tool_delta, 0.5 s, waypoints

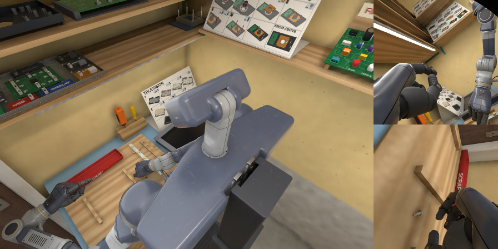R -244 976 593, -25 78 57, -89 4 -45, 9, tips 18 30 106, 18 65 107, 6 43 70, -10 41 62, -21 39 57. L -423 784 387, 57 54 62, -37 84 -40, 0, tips 33 -78 95, 28 -109 122, 5 -40 64, -10 -37 59, -22 -38 55. Base. Camera 1828, 0 72 69, 100 1 0

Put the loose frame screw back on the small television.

R510499493495563463508t499494501i499504500m500500505r500500504l500500501 L500500500t500501501m500500501r500500501l500500501 B500500500
